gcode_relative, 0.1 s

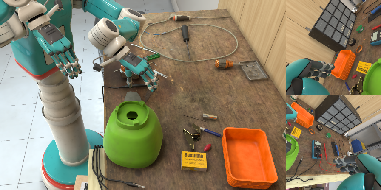R 363 -145 347, 0 0 -100, 100 0 0, 63, tips 10 -8 81, 14 69 82, 3 70 83, -8 70 80, -19 69 68. L 450 2 222, 24 3 -97, -96 -16 -24, 63, tips 10 6 82, 13 -67 83, 3 -68 83, -8 -68 80, -18 -65 69. Camera 788 -403 728, -44 54 -71, 78 63 -1

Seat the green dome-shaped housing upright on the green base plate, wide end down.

T2 G91 G1 X-1.8 Y1.5 Z0.9
